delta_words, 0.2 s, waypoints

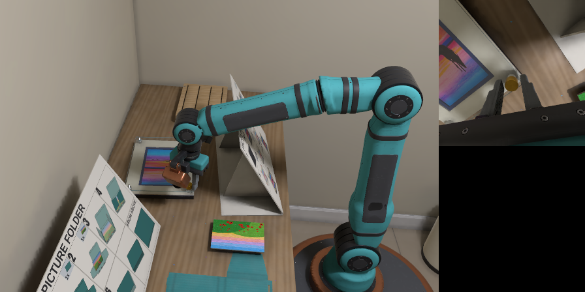R -55 947 1019, 0 100 2, 90 1 -43, 29. Base. Camera 1001, 3 61 79, 100 -4 0

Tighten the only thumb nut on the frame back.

R right 0 ccw 36 B500500500
